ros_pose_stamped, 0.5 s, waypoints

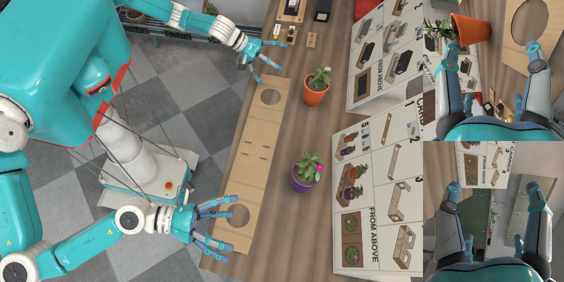R 595 -336 214, 99 12 -11, 16 -61 77, 126, tips 0 -73 123, 72 0 123, 0 72 123, -72 0 123. L 601 268 86, 82 -1 -57, -41 -70 -58, 126, tips 0 73 123, 73 0 123, 0 -73 123, -73 0 123. Base. Camera 647 -459 883, -19 43 -88, 96 26 -8
right_pose: {position: {x: 0.5949, y: -0.3363, z: 0.2141}, orientation: {x: 0.652, y: 0.361, z: 0.618, w: 0.252}}
right_gripper: {position: 0.1261}
right_thumb: {thumb_x: 0.0000, thumb_y: -0.0726, thumb_z: 0.1232}
right_index: {index_x: 0.0725, index_y: 0.0000, index_z: 0.1232}
right_middle: {middle_x: 0.0000, middle_y: 0.0724, middle_z: 0.1233}
right_ring: {ring_x: -0.0724, ring_y: 0.0000, ring_z: 0.1233}
left_pose: {position: {x: 0.6005, y: 0.2682, z: 0.0863}, orientation: {x: -0.818, y: 0.342, z: -0.427, w: 0.175}}
left_gripper: {position: 0.1261}
left_thumb: {thumb_x: 0.0000, thumb_y: 0.0727, thumb_z: 0.1231}
left_index: {index_x: 0.0728, index_y: 0.0000, index_z: 0.1231}
left_middle: {middle_x: 0.0000, middle_y: -0.0728, middle_z: 0.1231}
left_ring: {ring_x: -0.0728, ring_y: 0.0000, ring_z: 0.1231}
base: {forward: 0.0000, left: 0.0000, turn_left: 0.000}

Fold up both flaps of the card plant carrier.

right_pose: {position: {x: 0.5752, y: -0.3281, z: 0.0845}, orientation: {x: 0.820, y: 0.339, z: 0.426, w: 0.176}}
right_thumb: {thumb_x: 0.0000, thumb_y: -0.0725, thumb_z: 0.1232}
right_index: {index_x: 0.0723, index_y: 0.0000, index_z: 0.1233}
right_middle: {middle_x: 0.0000, middle_y: 0.0723, middle_z: 0.1233}
right_ring: {ring_x: -0.0723, ring_y: 0.0000, ring_z: 0.1233}
left_pose: {position: {x: 0.6005, y: 0.2682, z: 0.0861}, orientation: {x: -0.818, y: 0.342, z: -0.427, w: 0.174}}
